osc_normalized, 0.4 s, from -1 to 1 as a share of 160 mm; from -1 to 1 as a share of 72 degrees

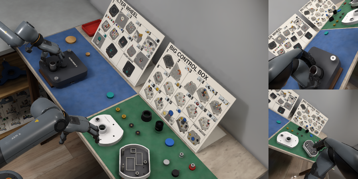R 465 -317 1096, 0 0 -100, 100 0 0, 96, tips 17 -13 122, 29 106 123, 6 107 125, -18 107 121. L 482 262 949, -1 0 -100, -99 12 1, 42, tips 17 -17 124, 26 -76 124, 6 -76 124, -13 -40 66. Base. Camera 291 -1117 2180, 30 64 -71, 93 -35 8

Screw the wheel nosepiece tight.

[0.000, 0.000, 0.000, 0.000, 0.000, 0.000, -1.00, 0.000, 0.000, 0.000, 0.000, 0.000, 0.000, 0.000, 0.000, 0.000, 0.000, 0.000, 0.000, 0.001, -0.002, -0.004, 0.000, 0.003, 0.170, 0.12, 0.000, 0.000, 0.000, 0.000, 0.000, 0.000, 0.000, 0.000, 0.000, 0.000, 0.000, 0.000, 0.000, 0.000, 0.000]
